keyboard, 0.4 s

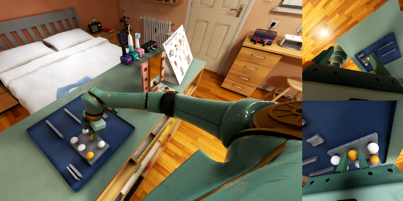R -268 533 269, -27 93 -26, 70 0 -72, 28. L -486 184 -38, -1 100 0, -11 0 99, 110. Base. Head -36 47. Camera 578, 0 73 68, 100 0 0

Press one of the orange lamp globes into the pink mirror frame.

R> r11 w1 x10
